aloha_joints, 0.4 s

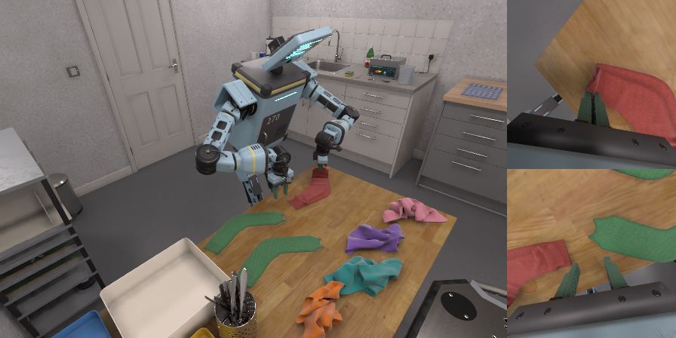R joints 72 64 -74 129 65 -85 78, 347 -276 851, 0 0 -100, -24 -97 -1, 45. L joints 80 19 -87 107 69 -103 125, 339 67 824, -15 20 -97, 59 -77 -25, 3. Torso joints 459. Base. Camera 999 -1062 1651, -61 58 -54, 71 70 -4
[1.390, 0.333, -1.522, 1.864, 1.196, -1.797, 2.180, 0.03, 1.250, 1.114, -1.293, 2.249, 1.140, -1.487, 1.355, 0.40, 0.459, 0.000, 0.000, 0.000]

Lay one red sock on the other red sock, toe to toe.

[1.427, 0.290, -1.554, 1.803, 1.238, -1.794, 2.179, 0.02, 1.250, 1.116, -1.292, 2.249, 1.141, -1.485, 1.352, 0.40, 0.459, 0.000, 0.000, 0.000]
